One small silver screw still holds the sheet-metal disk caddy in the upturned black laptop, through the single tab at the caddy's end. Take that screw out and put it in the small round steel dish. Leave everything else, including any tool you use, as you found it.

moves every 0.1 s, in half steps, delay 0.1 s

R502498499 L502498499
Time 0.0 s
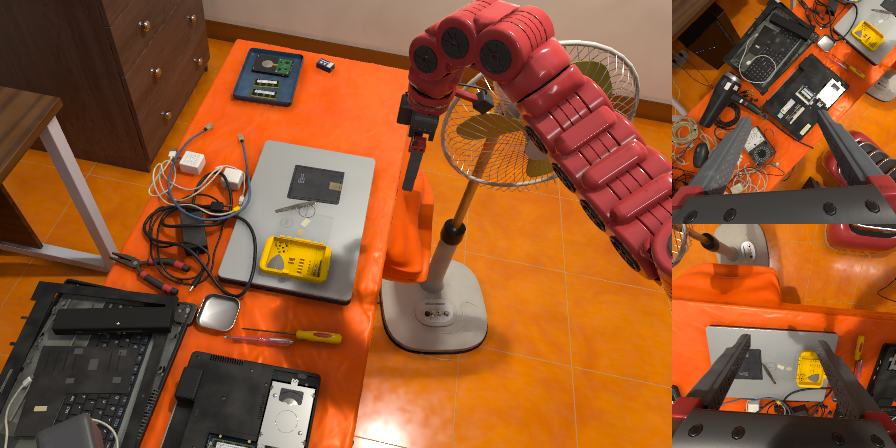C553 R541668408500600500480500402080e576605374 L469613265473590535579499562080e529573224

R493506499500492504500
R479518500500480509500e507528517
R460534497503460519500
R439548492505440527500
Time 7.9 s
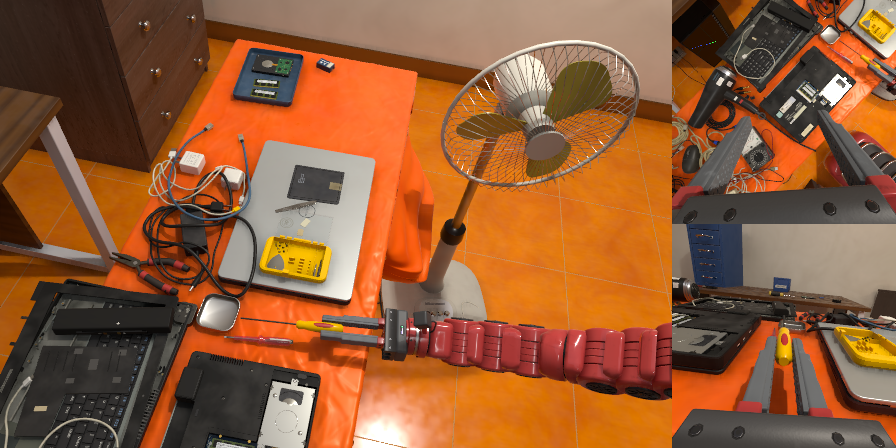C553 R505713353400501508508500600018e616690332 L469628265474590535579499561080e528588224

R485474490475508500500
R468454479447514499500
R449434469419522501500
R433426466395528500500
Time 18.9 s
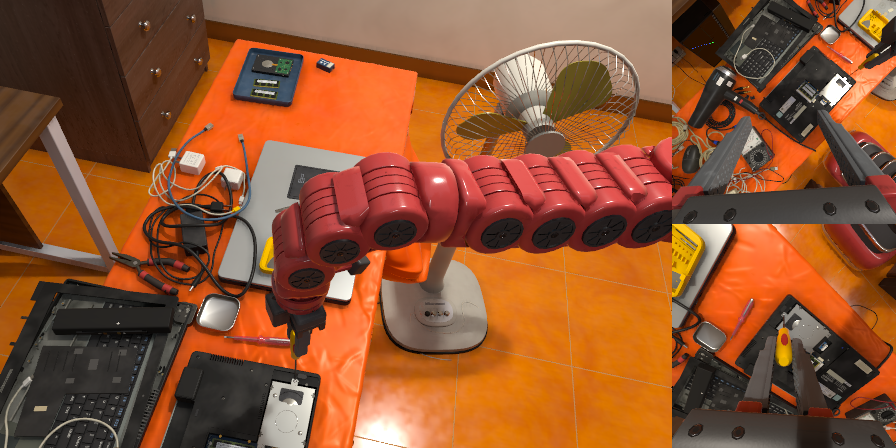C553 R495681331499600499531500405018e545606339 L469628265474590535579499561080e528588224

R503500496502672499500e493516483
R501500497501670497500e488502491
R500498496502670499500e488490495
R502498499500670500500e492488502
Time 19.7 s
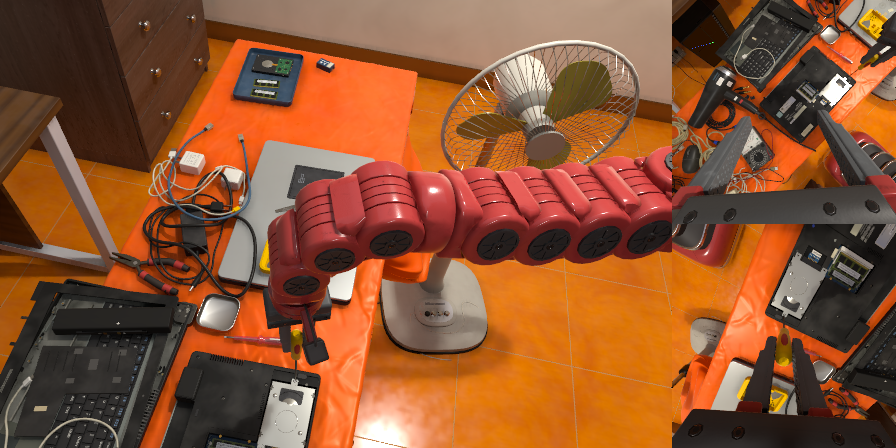C553 R495682331500600501400501490018e544608337 L470628265474590535579499561080e528588224

R504498498501662502500e491486505
R504498498501620502500
R504498500501572502500
hold
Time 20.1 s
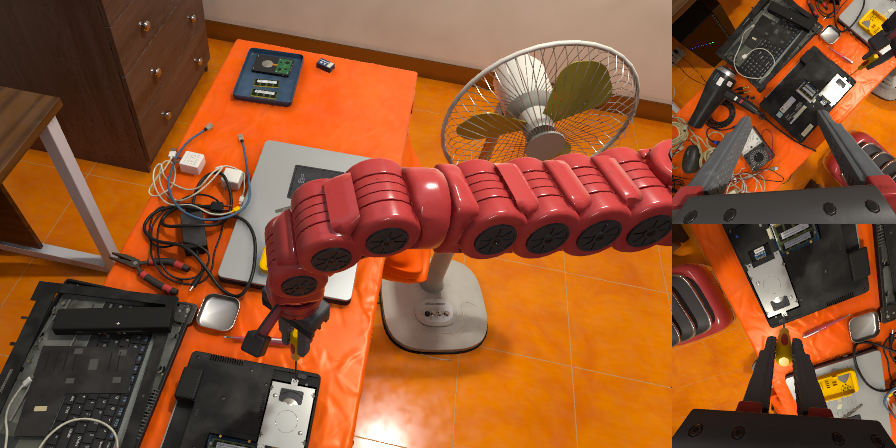C553 R495682331501600501423500564018e543605337 L469628265474590535579499561080e528588224

hold
hold
R503498501500502500500
hold
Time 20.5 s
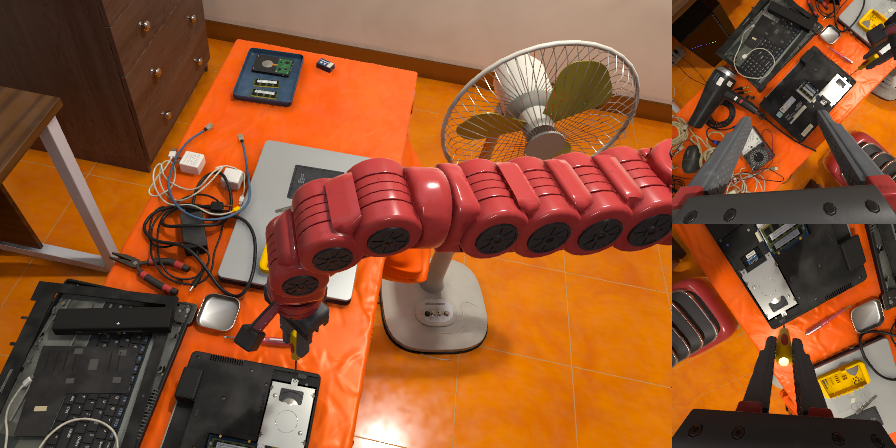C553 R495682331501600501429500570018e544605337 L469628265474590535579499561080e528588224

hold
R502502499
R500508500500492500500
R500508500500450500500
R501506502500400500500
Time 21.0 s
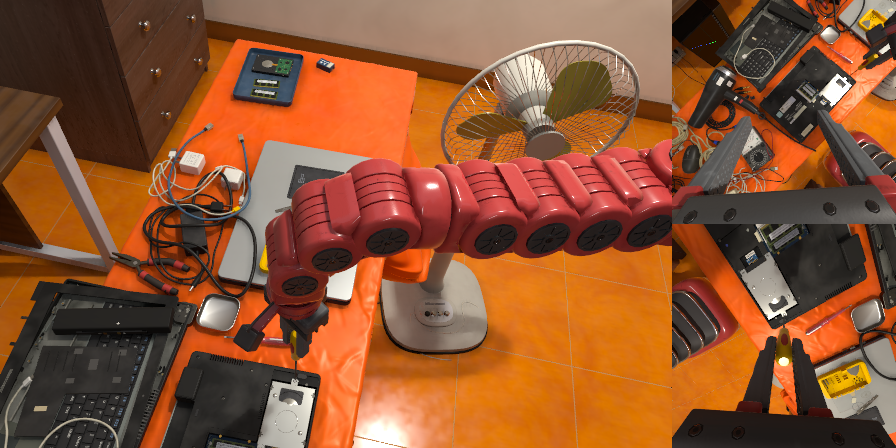C553 R495682331501600501429500570018e543606337 L470628265474590535579499561080e528588224

R503504501500360500500
R504504500500340500500
R505504502500332500500
R505504502500330500500
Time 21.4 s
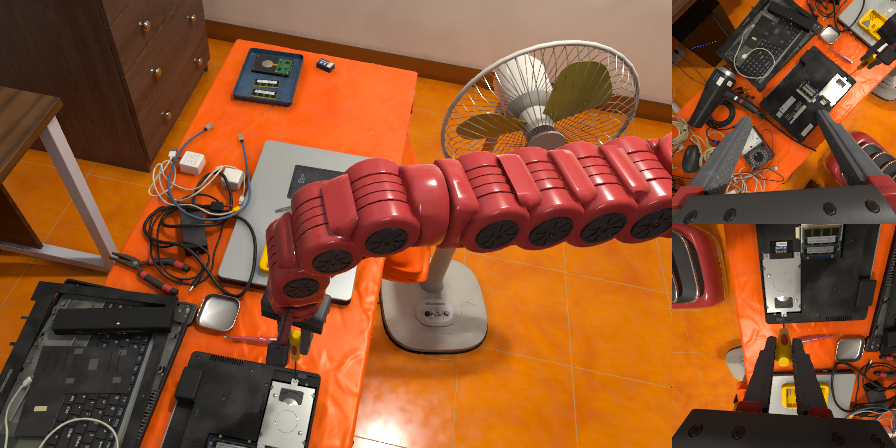C553 R495682331500600502402500519018e543603338 L470628265473590535579499561080e528588224

R502504504499328498500
R502504504499328498500
R504504503500328500500
R503504501500328500500
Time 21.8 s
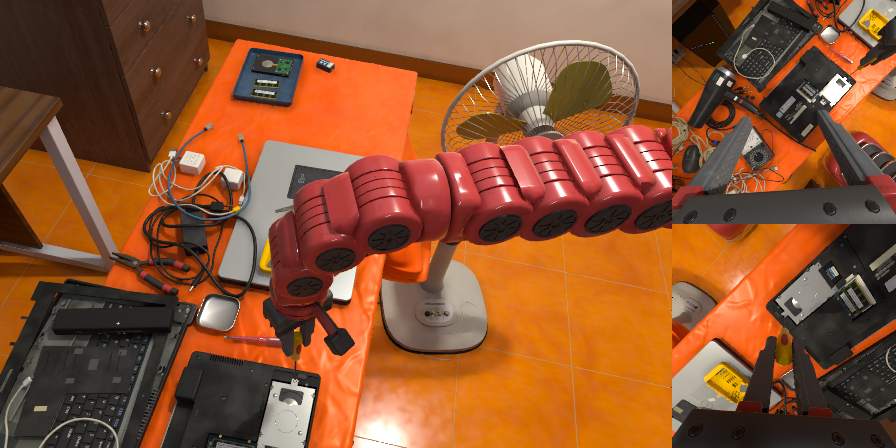C553 R495682331499600501423500436018e543601338 L470628265474590535579499561080e528588224

R505504504499328503500
R503504505498328501500
R502504504498330501500
R501504502500330500500
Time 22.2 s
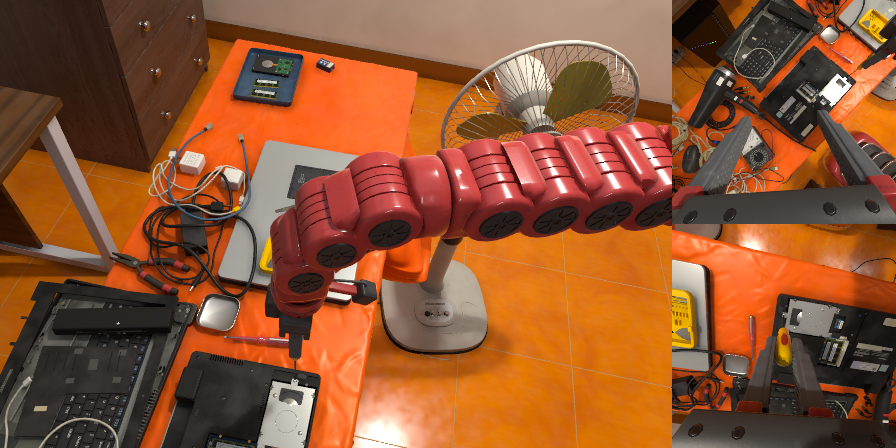C553 R495682331499600499503499400018e544600340 L470628265474590535579499561080e528588224

R502504499501328502500
R502504499501328502500
R502504499501328502500
R502504499501328502500
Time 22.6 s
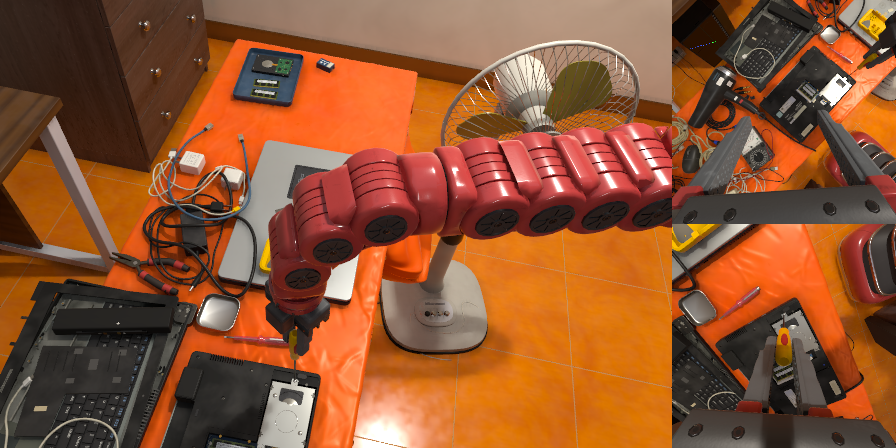C553 R495682331500600498572499431018e543601340 L470628265474590535579499561080e528588224

R499504498500328500500
R501504497500328500500
R501504502498328501500
R503502501498336501500
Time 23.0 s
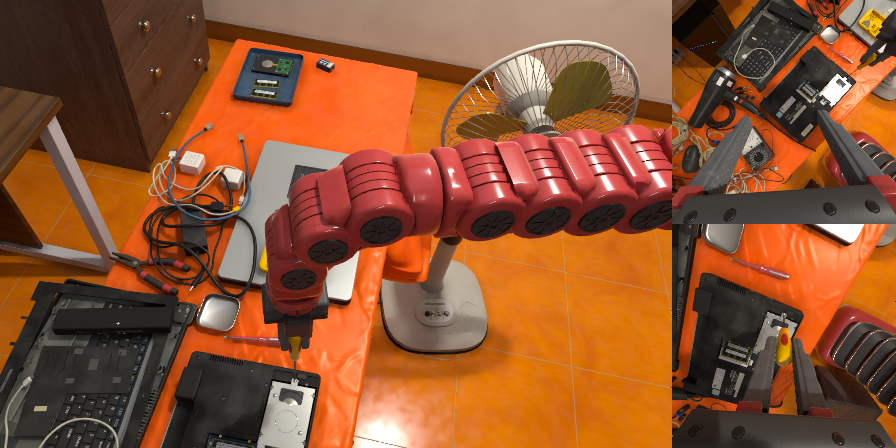C553 R495682331501600499597499524018e542600339 L470628265474590535579499561080e528588224

R503498501498378501500
R504492498501436502500
R504490500501518502500
R505490502500588500500
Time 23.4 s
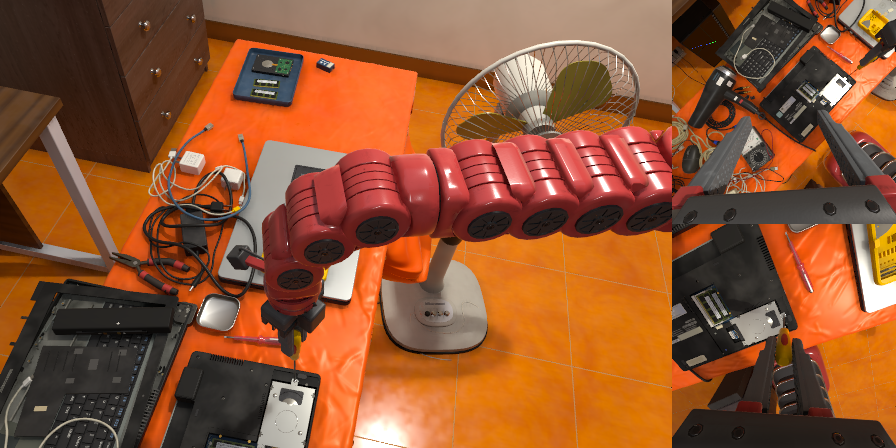C553 R494682331502600499558500582018e541600339 L469628265474590535579499561080e528588224

R505494502500636500500
R504496503499658498500
R504498500500666500500
R504498500500670500500
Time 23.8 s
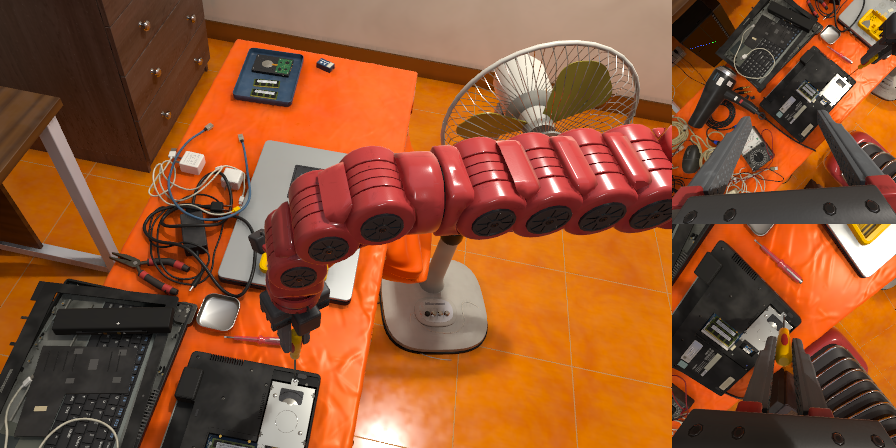C553 R495681331501600499591500541018e542600339 L470628265474590535579499562080e529588224

R506498499500670500500
R506496499500670500500e506516499 Le494500501
R506496499500670500500
R504496500500670500500
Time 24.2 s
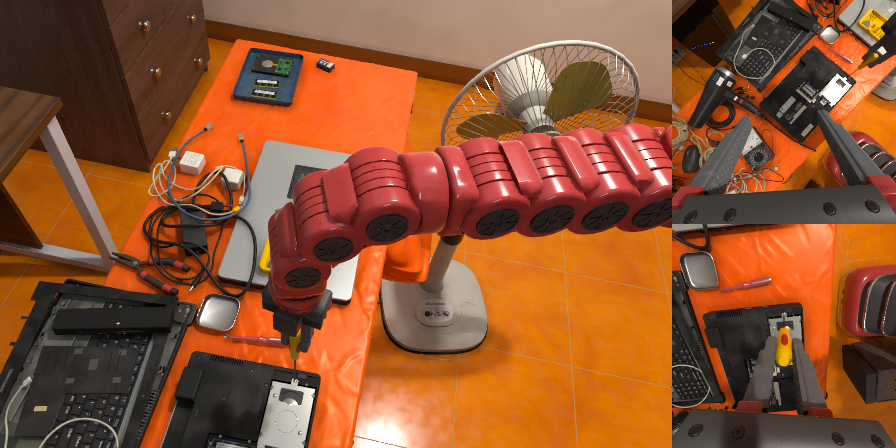C553 R495682331500600499589500455018e544601340 L470628265474590535579499561080e528588224

R502498499500670500500
R504500498500670500500
R503500496500670500500
R503498496500672500500
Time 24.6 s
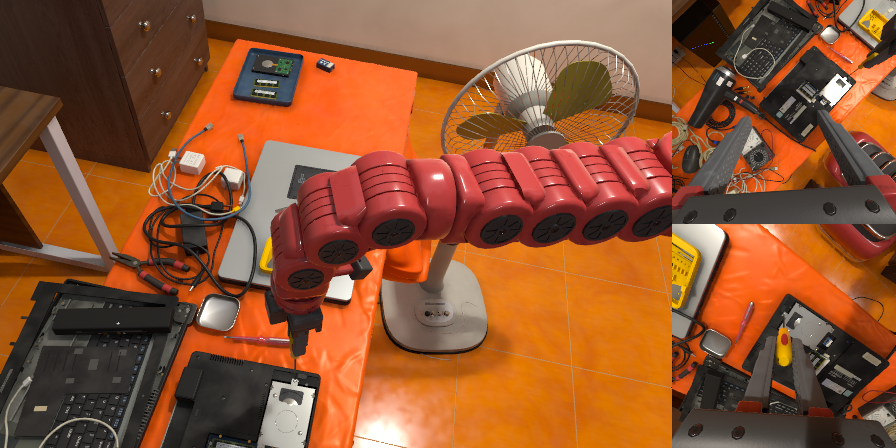C553 R495681331499600499521500402018e545604339 L469628265474590535579499561080e528588224

R502498499500672500500e496524484
R503500496500672500500e490510490
R504498503500670500500e489494501
R503498501500670500500e488490502
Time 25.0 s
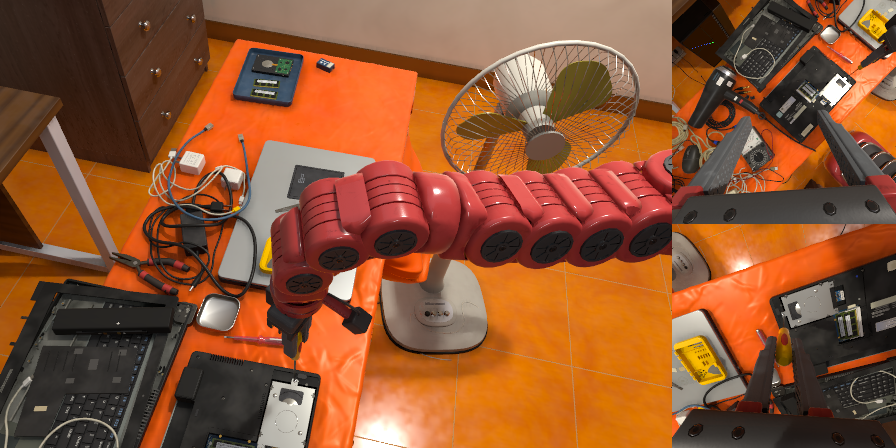C553 R495681331499600501436500423018e545608336 L469628265474590535579499561080e528588224

R501496502500670500500e488490502
R500496500500670500500e485490501
R497496499500670500500e483484502
R500498500500662500500e488490502
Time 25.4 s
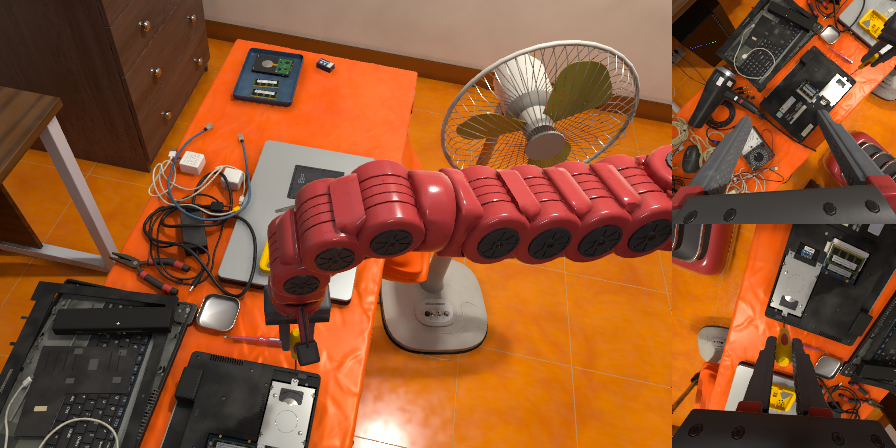C553 R495682331500600501400500502018e544607337 L470628265474590535579499562080e528588224

R500498500500622500500
hold
hold
hold
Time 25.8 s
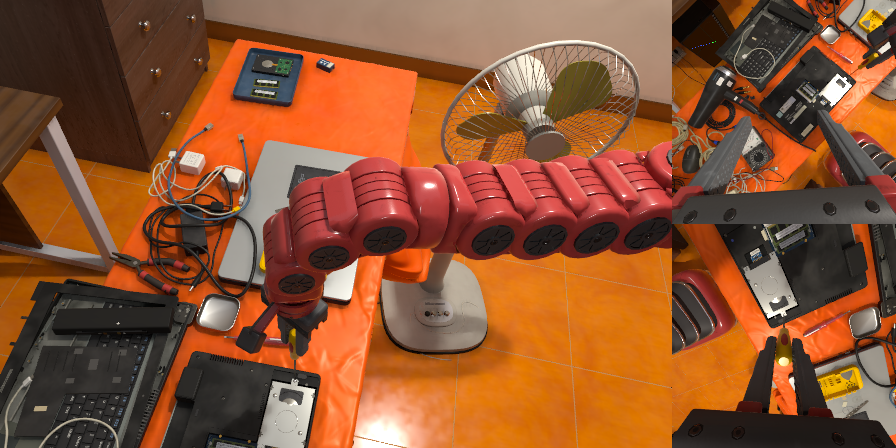C553 R495681331501600501423501564018e543606337 L469628265474590535579499561080e528588224

hold
hold
R504504500
R504510500500494500500
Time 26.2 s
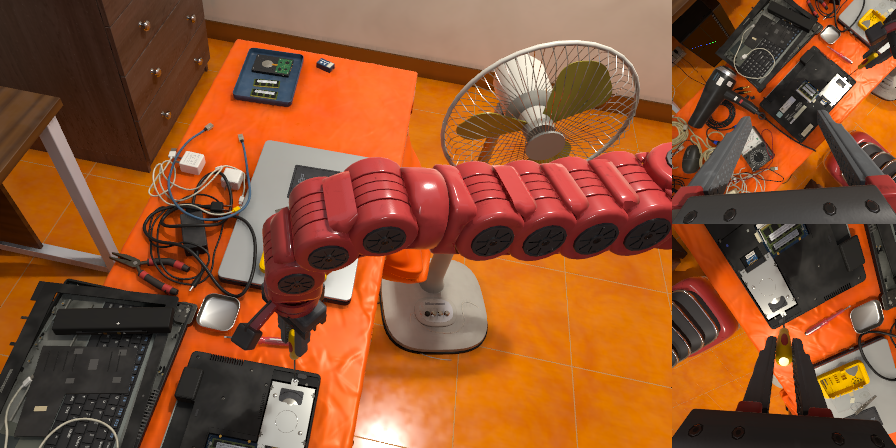C553 R494681331501600501428500570018e543606337 L469628265474590535579499561080e528588224

R504510500500452500500
R506506499501402502500
R507504501499360503500
R505504504497340499500
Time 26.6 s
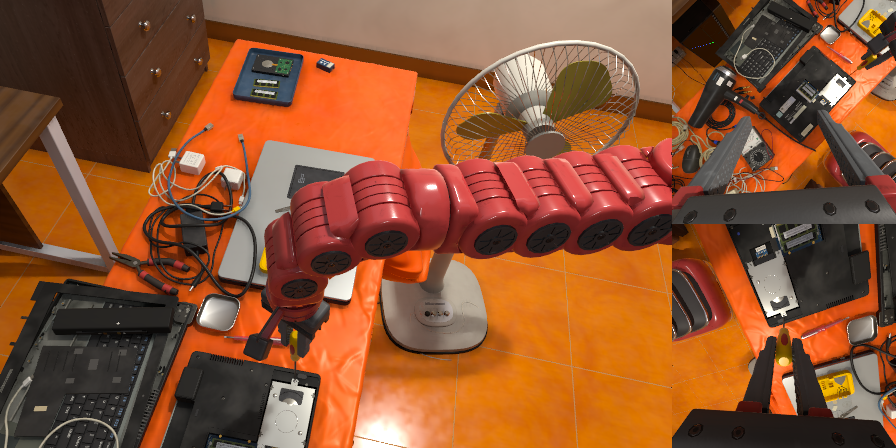C553 R495682330500600502413499549018e543605337 L470628265473590535579499561080e528588224

R504504503499332498500
R503504501501330497500
R505504502500328500500
R505504502500328500500
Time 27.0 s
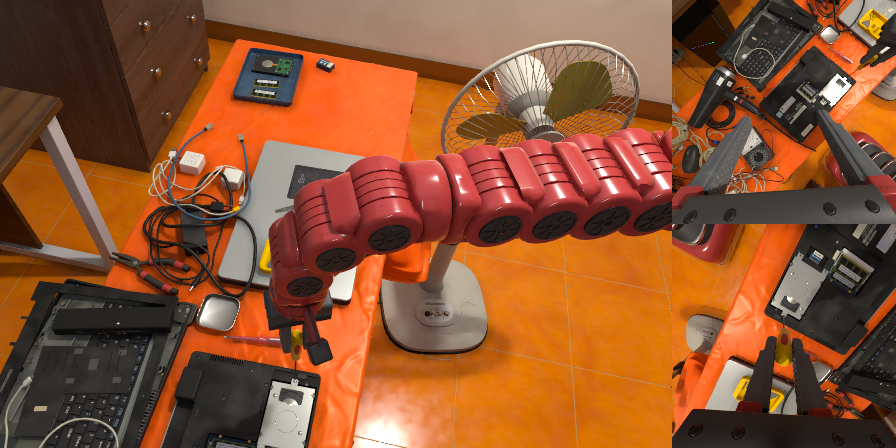C553 R495682331499600501406500465018e543602338 L470628265474590535579499561080e528588224

R505504502500328500500
R504504503500328500500
R503504501502328499500
R503504501502328499500
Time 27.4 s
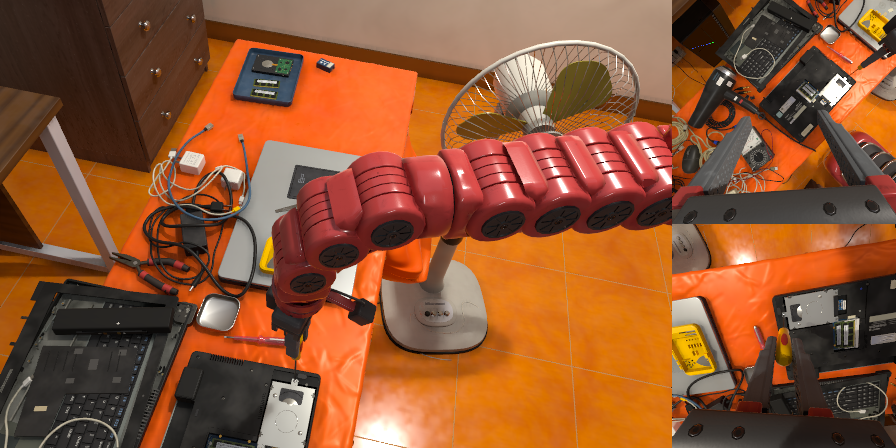C553 R495682331498600500469499405018e544601339 L470628265474590535579499561080e528588224

R502504499502328499500
R501504502500328500500
R503504501500328500500
R503504501500328500500
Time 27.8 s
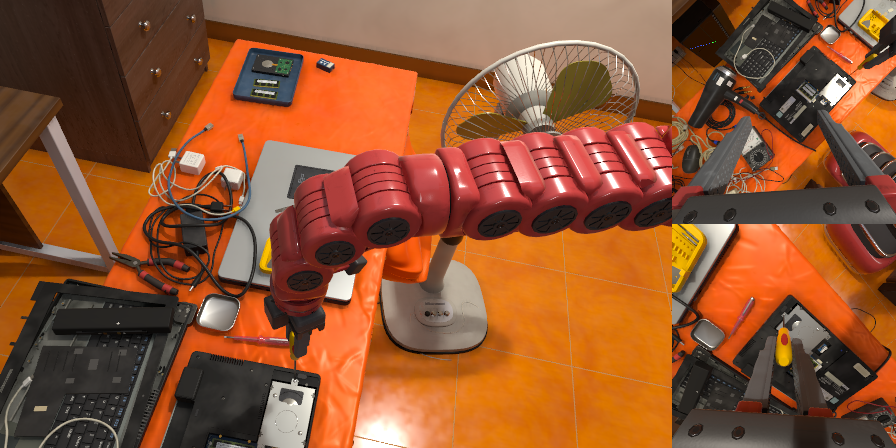C553 R495682331499600499555500416018e543600340 L470628265474590535579499561080e528588224

R502504499500328500500
R503504501500328500500
R502504499500328500500
R504504498501326502500
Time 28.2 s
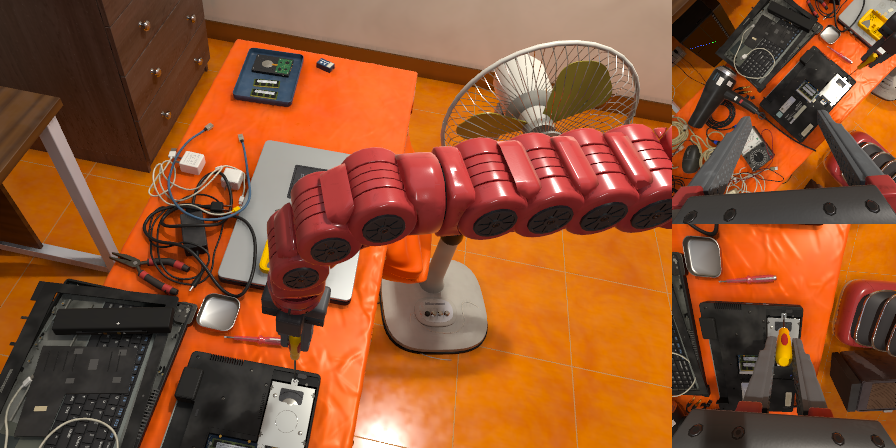C553 R495682331500600498600499490018e543601340 L470628265474590535579499561080e528588224

R502504499500328500500
R502502499500336500500
R503498501500378500500
R503492501500434500500
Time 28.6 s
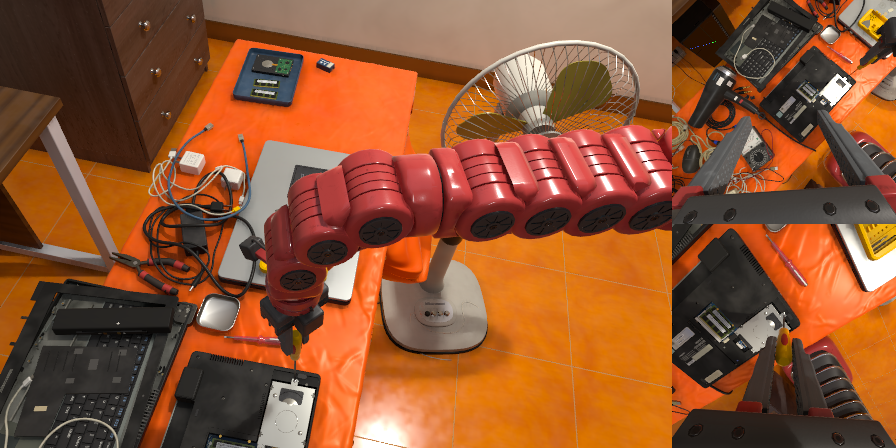C553 R495682331501600499577500563018e542600339 L470628265474590535579499561080e528588224

R503490501500518500500
R504490500500588500500
R504494500500636500500
R505496502500658500500
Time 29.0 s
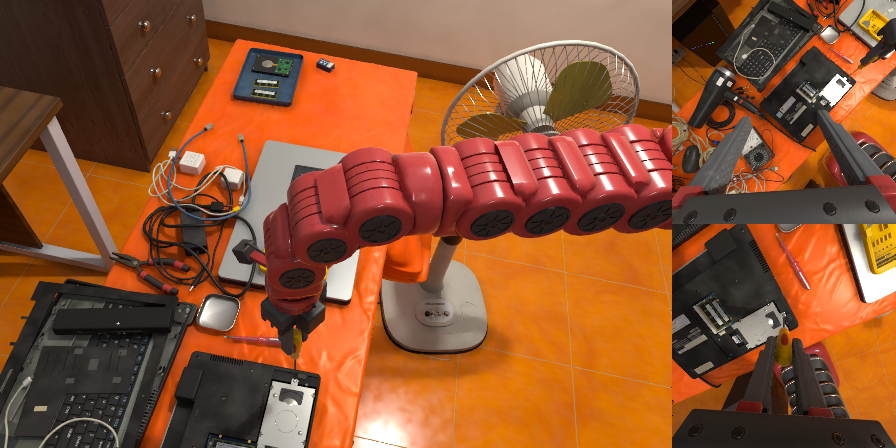C553 R495681331501600499575500566018e542600339 L469628265474590535579499561080e528588224

R505498502500666500500
R505498502500668500500
R504498500500670500500
R504498498500670500500e504514500 Le496498500
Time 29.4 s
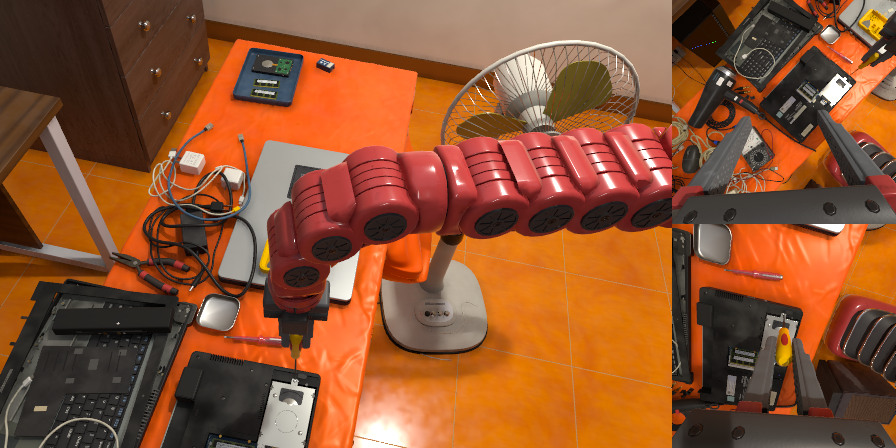C553 R495682332500600499599500486018e543600340 L469628265474590535579499561080e528588224

R504496498500670500500
R504496498500670500500
R502496499500670500500
R504498500500670500500
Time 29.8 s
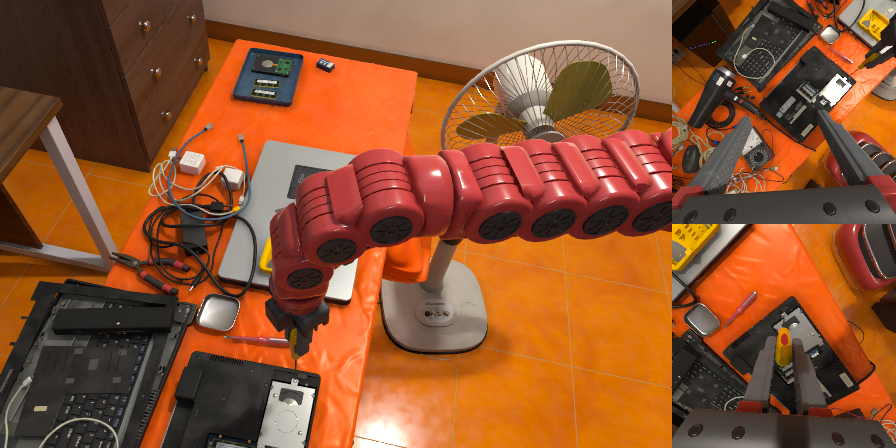C553 R495681331499600499552500414018e544602340 L469628265474590535579499561080e528588224

R504500498500670500500e502540483
R505498497500672500500
R504498498500672500500e498530483
R504500498500672500500e493512490
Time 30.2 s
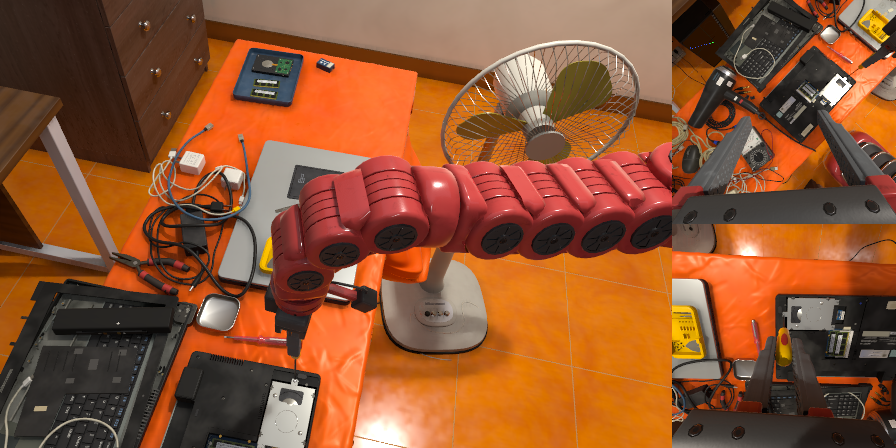C553 R495681331499600500465500406018e545607338 L469628265474590535579499561080e528588224

R502500499502670499500e486494496
R502498499500670500500e488488502
R500498500500670500500e488486502
R498496501500670500500e484484504
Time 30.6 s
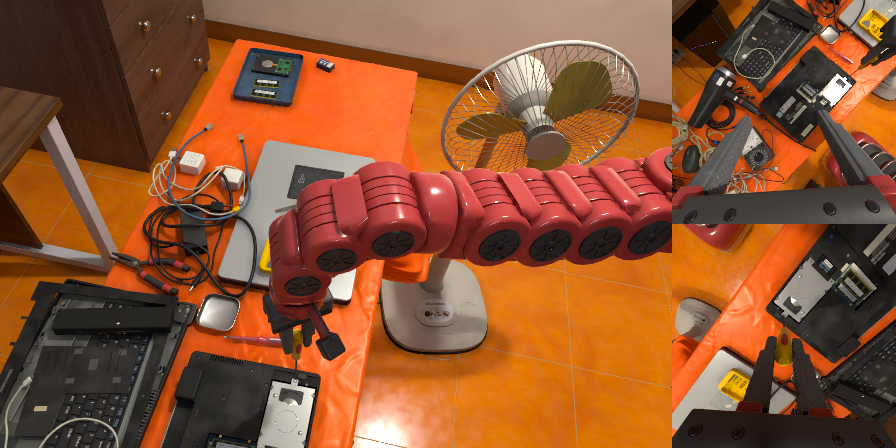C553 R495682331500600501405500469018e545608336 L469628265474590535579499561080e528588224

R498496501500670500500e484482504
R500498500500662500500e489488504 Le499494498
R502498499501622502500
hold
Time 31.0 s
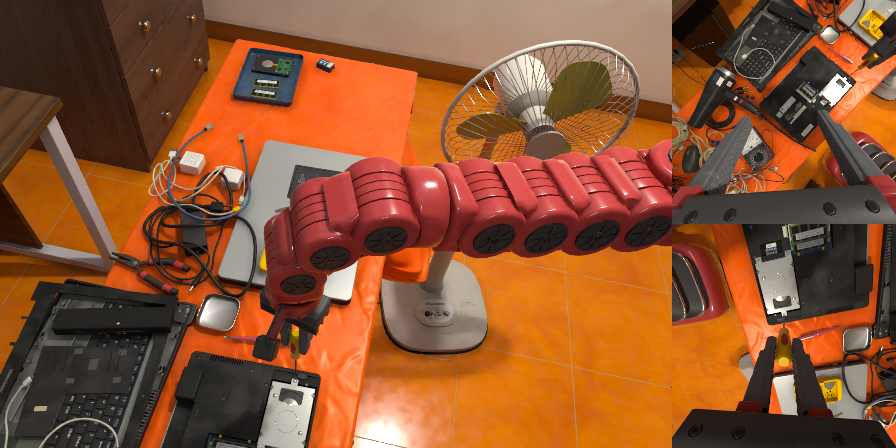C553 R495682331501600501415501553018e543605337 L469628265474590535579499562080e528588224

R504496498
R501496502500510500500
hold
R501498502
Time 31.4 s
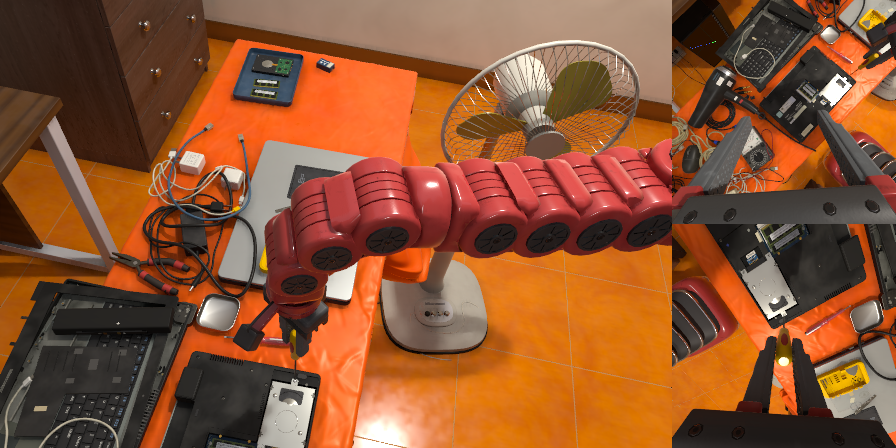C553 R495681331501600501428500570018e543605337 L470628265474590535579499562080e529588224

hold
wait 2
R505498502
hold
hold
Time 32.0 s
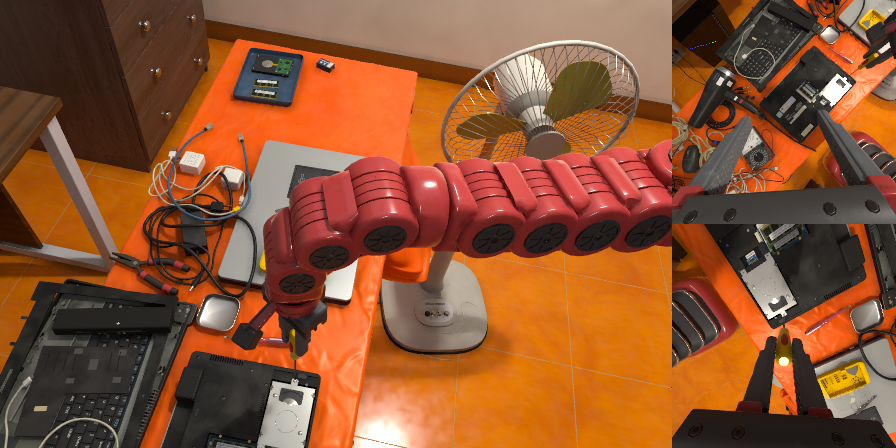C553 R495681331501600501429500570018e543605337 L470628265474590535579499561080e529588224

hold
R503502501
R502508499500492500500
R502508499500452500500
R504506498501402502500
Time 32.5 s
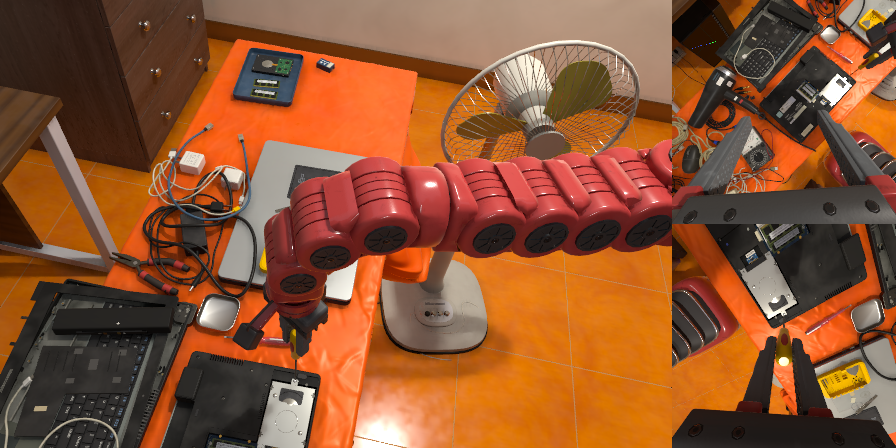C553 R495682331501600501428500570018e543605337 L470628265474590535579499561080e529588224

R505504502499360503500
R504504503498340501500
R504504503499332498500
R504504500502330499500
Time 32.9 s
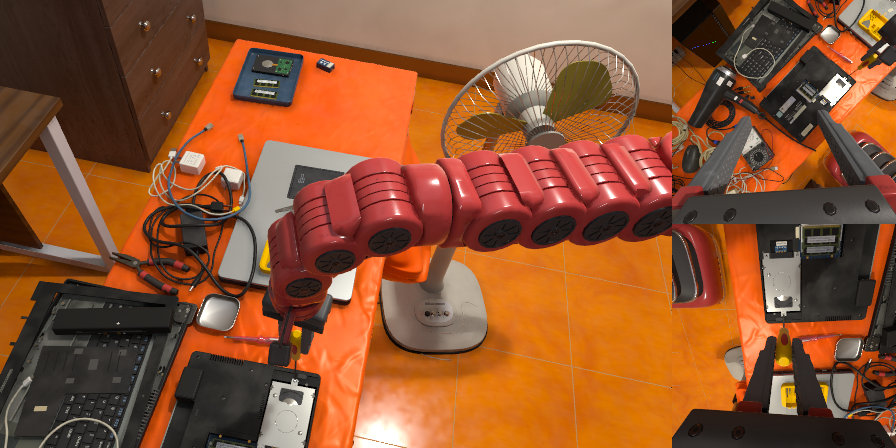C553 R495682331499600501402499519018e544602338 L470628265473590535579499562080e529588224

R504504500502330499500
R504504503500330500500
R504504503500330500500
R504504503500328500500
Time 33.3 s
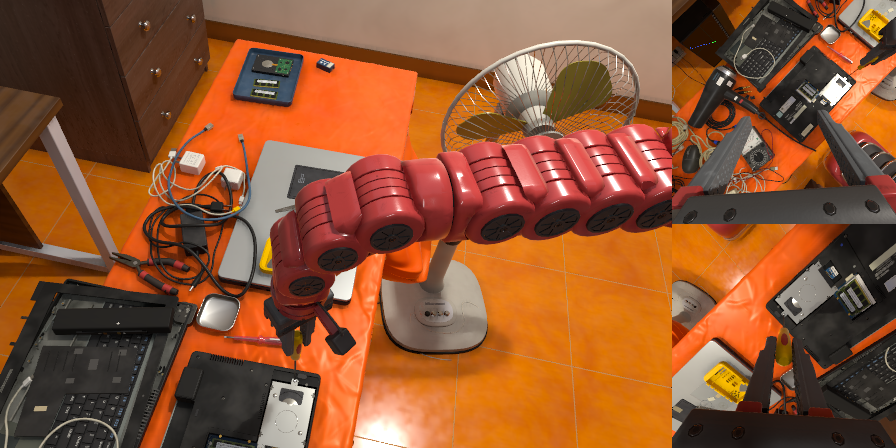C553 R495682331499600501423499436018e544601339 L470628265474590535579499561080e528588224

R505504502501328502500
R504504503501328502500
R504504503501330502500
R504504503501330502500
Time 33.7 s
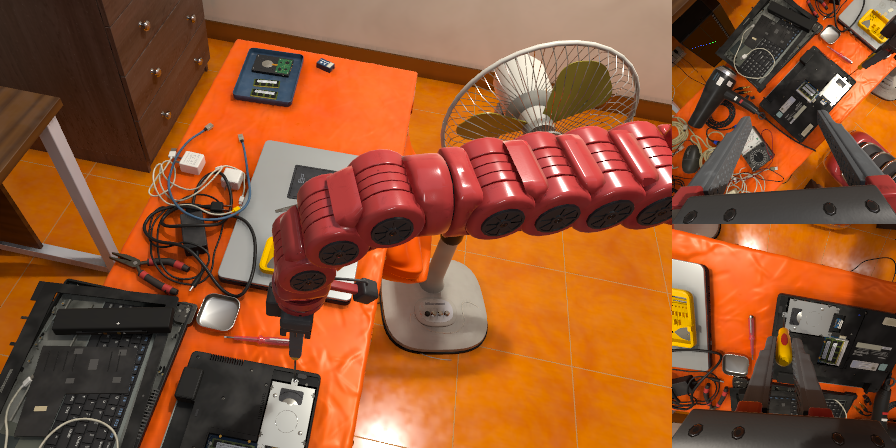C553 R495682331498600499503499400018e544600340 L470628265474590535579499561080e528588224

R503504501501330502500
R503504501501328502500
R502504499503328501500
R501504502501328502500
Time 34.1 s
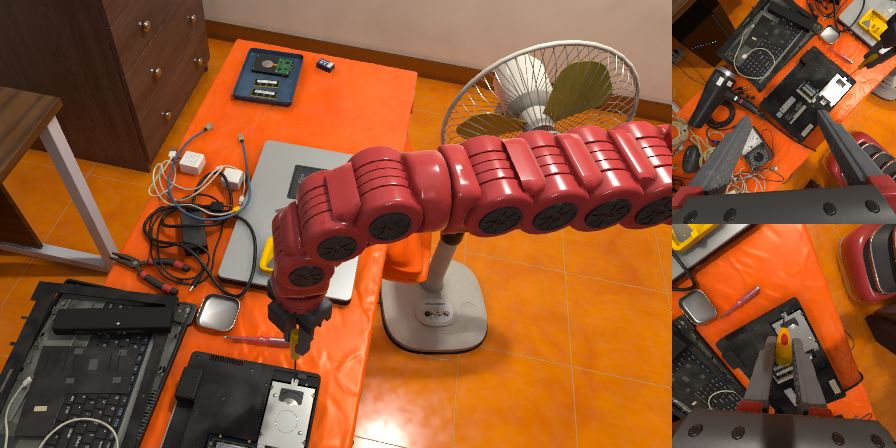C553 R495682332499600498580499439018e544601341 L470628265474590535579499561080e529588224

R503504501501330502500
R502504499501330502500
R502504499501330502500
R502502499501336502500
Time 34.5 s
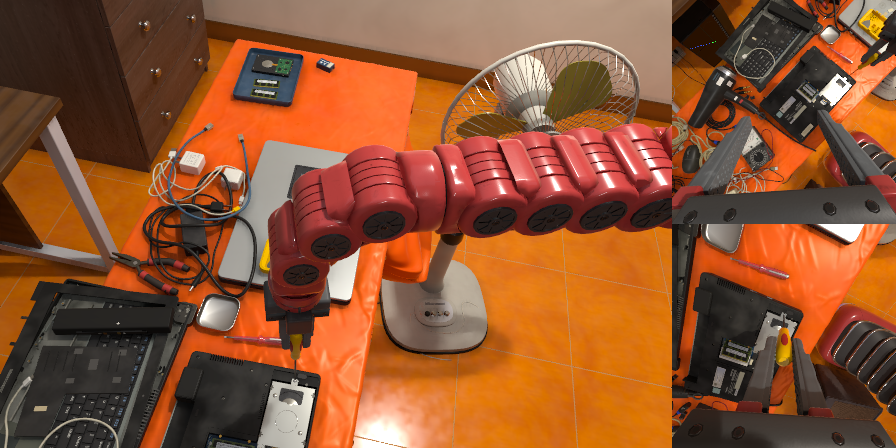C553 R495682332500600497597500524018e543601340 L470628265474590535579499561080e529588224

R500496500500378500500
R502492499500436500500
R503490501500518500500
R506490499500588500500
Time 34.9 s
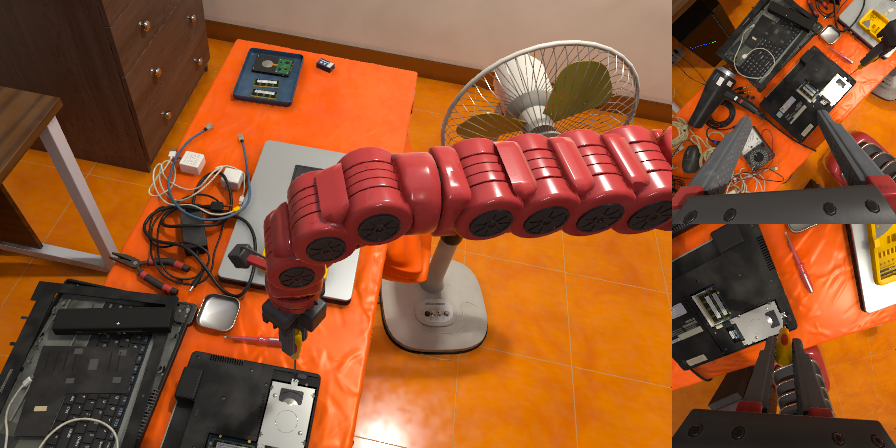C553 R495682332501600498560500580018e542600339 L469628265474590535579499562080e529588224

R507492501500636500500
R506496499500660500500
R506498499500666500500
R503498501499668498500
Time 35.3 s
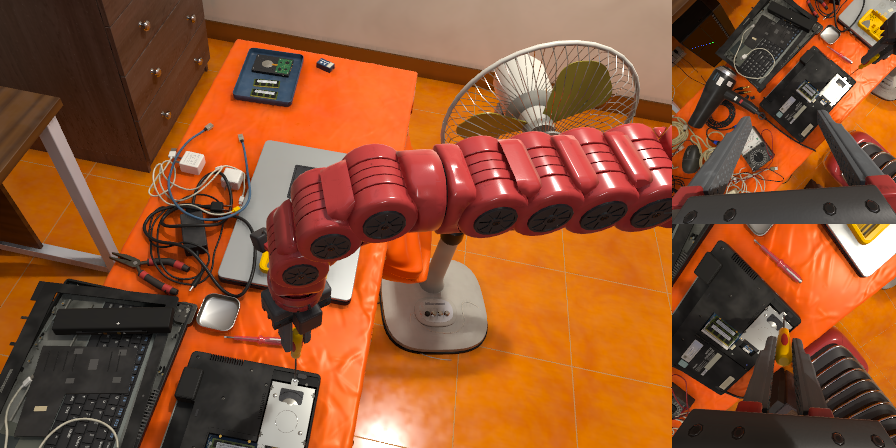C553 R495681332500600498591500540018e543600340 L470628265474590535579499561080e529588224

R503498501499670498500
R503496501499670498500
R505498497500670500500e506518494
R504496500500670500500
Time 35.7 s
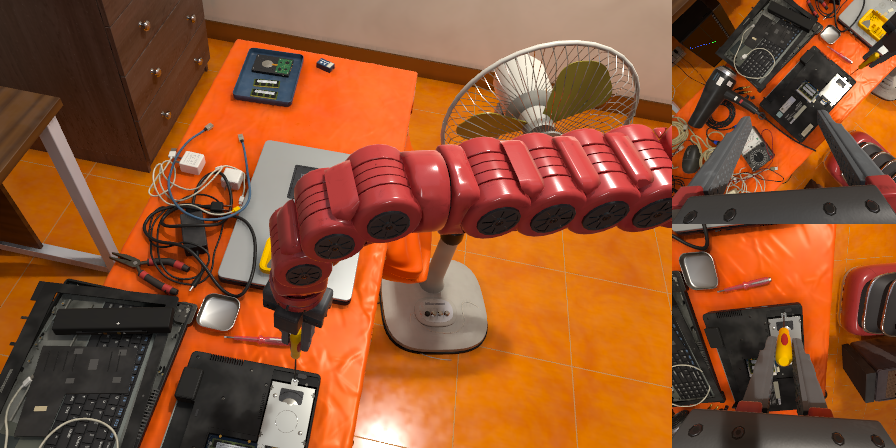C553 R495681332500600498589499454018e544601340 L469628265474590535579499561080e529588224

R504498498500670500500
R504498498500670500500
R501500497499670498500
R503498496500670500500
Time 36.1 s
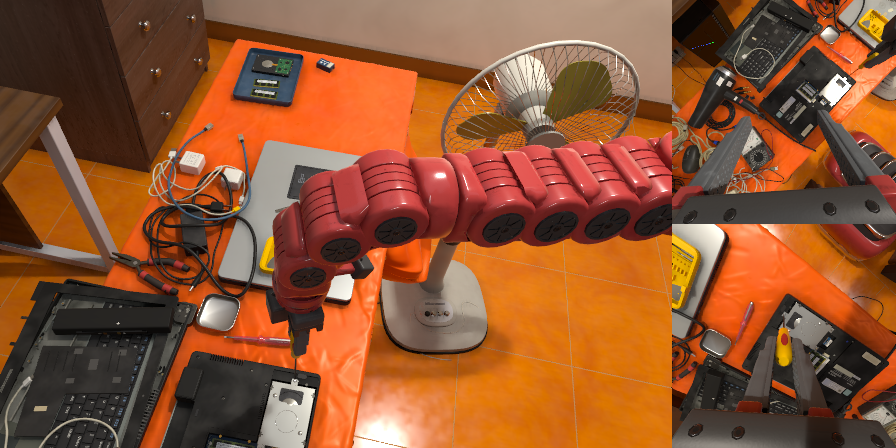C553 R495681331498600499520499402018e546604339 L470628265474590535579499561080e529587224

R502498499499672498500e497536477
R504498498500672500500e494520485
R504498503499672498500e490498499
R503500501500670500500e488482507
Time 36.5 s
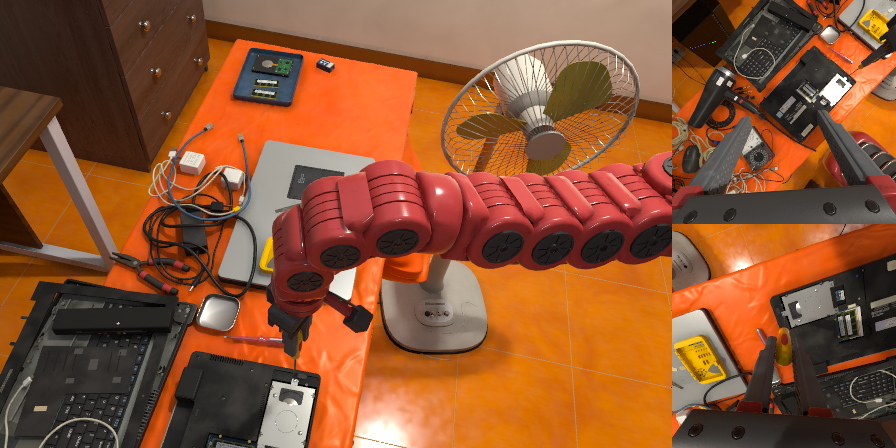C553 R495681331499600500436499423018e546609336 L469628265474590535579499562080e529588224

R500498500500670500500e487478505
R502498499500670500500e487480505
R500496500500670500500e486482503
R502496499500662500500
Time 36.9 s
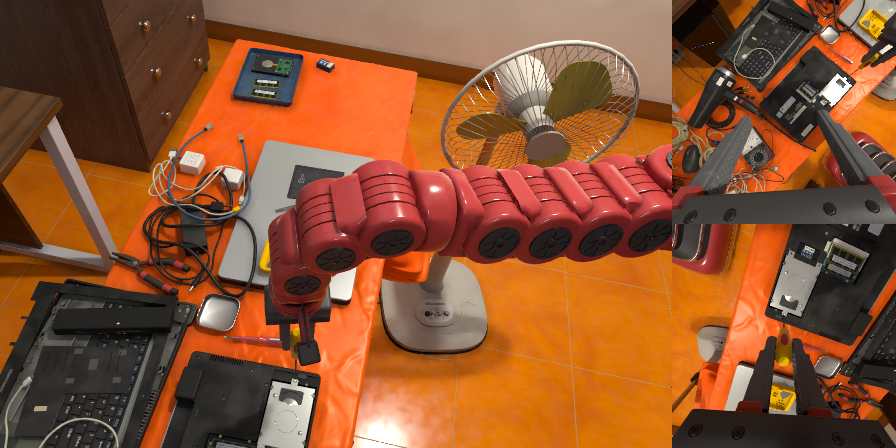C553 R495681331500600501400500502018e544607337 L469628265474590535579499561080e529588224

R502498499500622500500e490500499
hold
hold
R503498501500510500500
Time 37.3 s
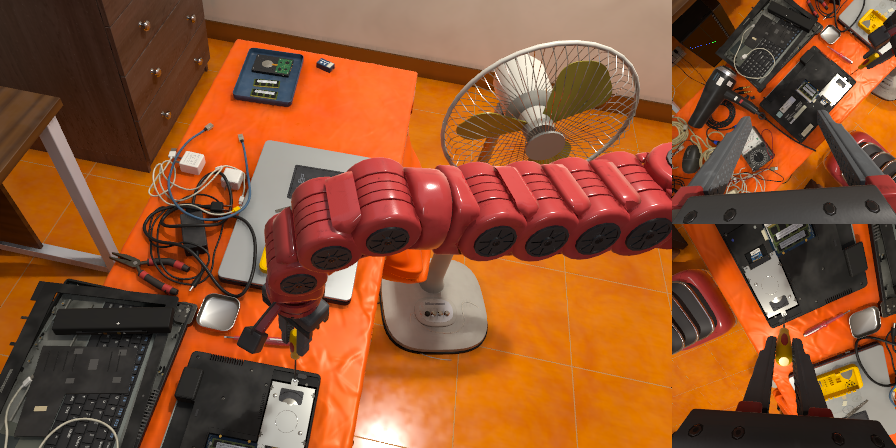C553 R495681331501600501426500567018e543606337 L469628265474590535579499562080e529588224

hold
hold
R503504501
R502508499500492500500
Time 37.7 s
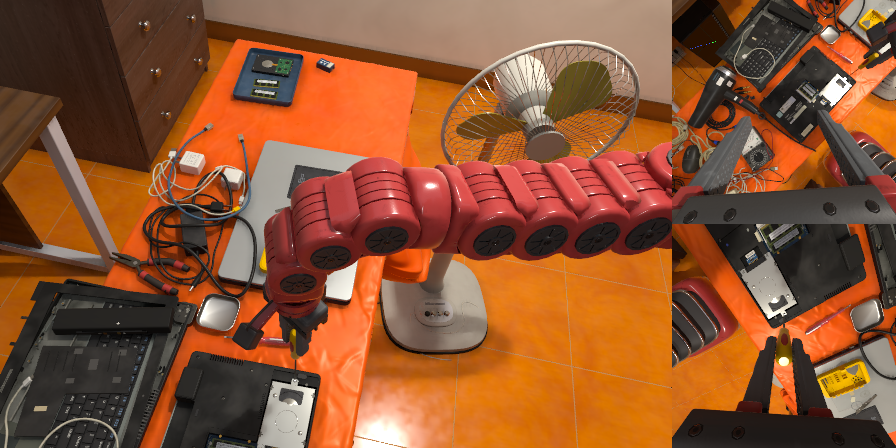C553 R495681331501600501429500570018e543606337 L469628265474590535579499561080e529588224

R502510499500450500500
R502506499500402500500
R504504503498360501500
R505504502498340501500
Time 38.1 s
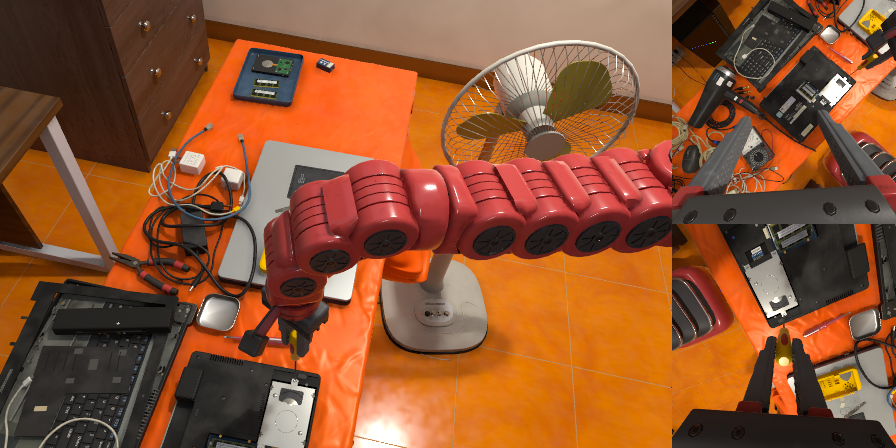C553 R495682331501600502417500556018e543605337 L470628265473590535579499561080e529588224

R506504503498332501500
R503504501500330500500
R504504503500328500500
R503504501502328499500
